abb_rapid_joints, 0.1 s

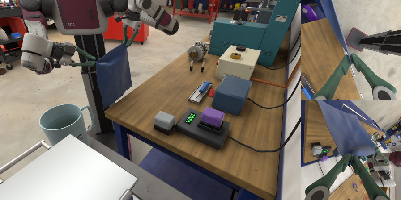R joints 37 -2 87 -111 109 165, 389 52 1140, -26 83 -49, -74 15 65, 2. L joints 26 64 139 -75 110 22, 237 219 1157, -5 -28 -96, -72 -65 23, 2. Torso joints 875. Camera 1132 157 1453, -79 16 -59, 20 98 0
T_ROB_R: MoveAbsJ [36.9,-1.6,87.4,-111.1,109.2,165.3], vmax, fine, tool0;
T_ROB_R: g_MoveTo 1.6;
T_ROB_L: MoveAbsJ [25.6,63.7,139.1,-75.5,109.8,21.6], vmax, fine, tool0;
T_ROB_L: g_MoveTo 1.8;
Set_torso [875.1];

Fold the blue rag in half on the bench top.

T_ROB_R: MoveAbsJ [34.8,-1.8,86.4,-112.1,108.6,165.3], vmax, fine, tool0;
T_ROB_R: g_MoveTo 0.0;
T_ROB_L: MoveAbsJ [22.3,61.7,139.2,-78.8,110.6,19.6], vmax, fine, tool0;
T_ROB_L: g_MoveTo 0.4;
